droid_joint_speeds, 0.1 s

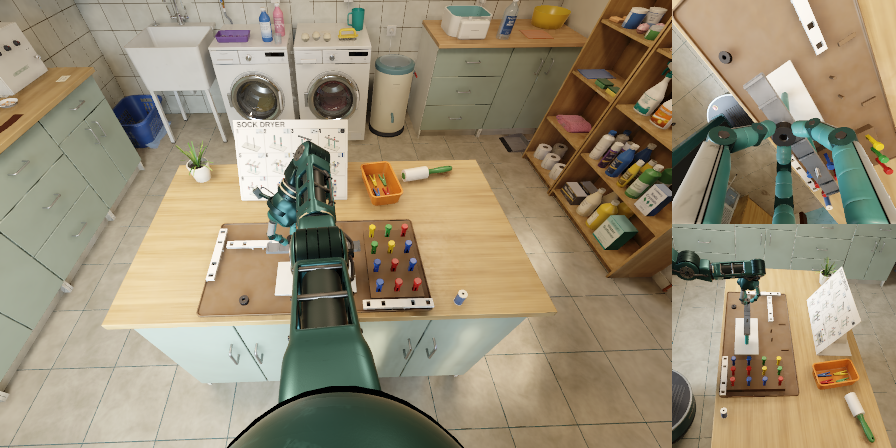R joints -10 59 36 40 -110 75, 605 164 1074, -1 1 -100, 56 -83 -2, 22, tips 0 -20 152, 17 10 151, -16 9 152. Torso joints 822. Base. Head 5 49. Camera 108 6 1714, 66 5 -75, 8 -100 0

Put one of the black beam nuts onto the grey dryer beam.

[0.00, 0.01, -0.14, -0.03, 0.10, -0.09, 0.95, 0.000, 0.000, 0.000, 0.000, 0.000, 0.000, 0.000, 0.000, 0.000, 0.000, 0.000, 0.000, 0.00, 0.00, 0.00]
